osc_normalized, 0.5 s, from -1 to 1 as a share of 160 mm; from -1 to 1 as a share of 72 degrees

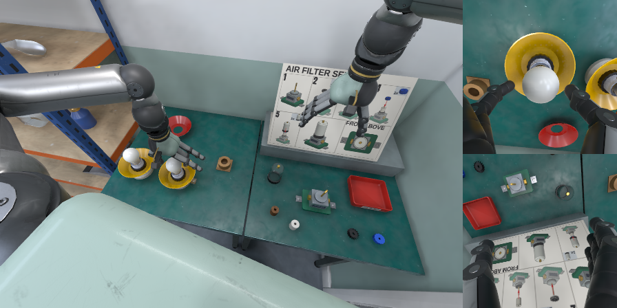R 557 -89 1113, 0 0 -100, 0 100 0, 126, tips 0 -75 145, 23 74 147, 0 74 147, -23 74 147. L 375 351 927, 0 0 -100, -26 97 0, 70, tips 0 44 145, 23 -102 129, 0 -43 147, -23 -102 130. Base. Camera 122 29 1491, 53 21 -82, 37 -93 0

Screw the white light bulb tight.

[0.000, 0.000, 0.000, 0.000, 0.000, 0.000, -1.00, 0.000, 0.000, 0.000, 0.000, 0.000, 0.000, 0.000, 0.000, 0.000, 0.000, 0.000, 0.000, 0.004, 0.007, -0.004, 0.000, 0.003, 0.784, -0.11, 0.000, 0.000, 0.000, 0.000, 0.000, 0.000, 0.000, 0.000, 0.000, 0.000, 0.000, 0.000, 0.000, 0.000, 0.000]
